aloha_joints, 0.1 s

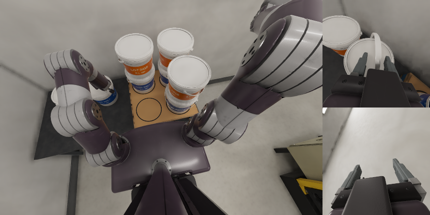R joints 41 -5 12 105 0 -59 86, 426 -501 850, 61 -51 61, 41 -45 -79, 94. L joints 7 32 33 97 40 -40 -15, 565 347 272, 65 50 -57, 61 -79 0, 50. Torso joints 549. Base. Camera 0 -12 901, 39 -8 -92, -19 -98 0
[0.131, 0.551, 0.573, 1.686, 0.703, -0.689, -0.256, 0.53, 0.708, -0.096, 0.216, 1.828, -0.004, -1.030, 1.505, 1.00, 0.549, 0.000, 0.000, 0.000]

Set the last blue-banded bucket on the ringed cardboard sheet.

[0.161, 0.667, 0.462, 1.565, 0.895, -0.627, -0.421, 0.53, 0.709, -0.096, 0.216, 1.828, -0.004, -1.030, 1.505, 1.00, 0.549, 0.000, 0.000, 0.000]
